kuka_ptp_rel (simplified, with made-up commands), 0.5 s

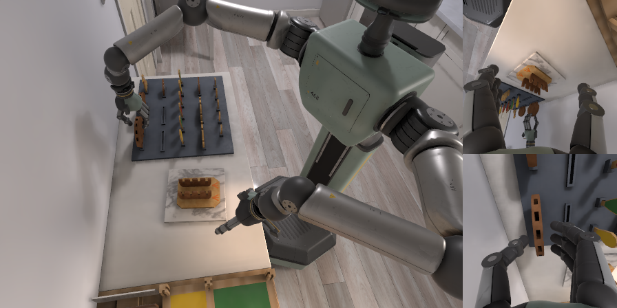R joints 108 41 -134 61 -70 28 -46, 615 -463 125, -3 2 -100, -90 43 4, 36, tips 0 -28 145, 23 26 147, 0 26 147, -23 26 147. L joints 104 45 -105 117 -56 8 -2, 503 84 184, 10 -41 -91, 97 24 0, 126, tips 0 76 145, 23 -74 147, 0 -74 147, -23 -74 147. Torso joints 731. Base. Camera 725 344 954, -34 -48 -81, -84 53 4

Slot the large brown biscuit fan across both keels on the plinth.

R: PTP_REL {A1 -4.47, A2 0.60, A3 3.81, A4 -1.73, A5 0.22, A6 -2.75, A7 -1.12}
R: GRIP(35.8)
L: PTP_REL {A1 0.08, A2 0.02, A3 0.04, A4 0.04, A5 -0.05, A6 0.06, A7 0.05}
